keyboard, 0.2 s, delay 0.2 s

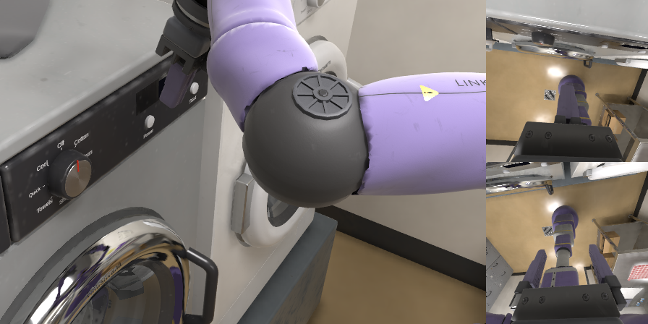R 113 245 761, 0 100 0, 48 0 88, 68. L -40 331 573, -29 94 15, 47 1 88, 0. Camera 1548, 5 58 81, 100 -9 0

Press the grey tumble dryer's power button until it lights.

L> d3 f26 w25 i4 j7
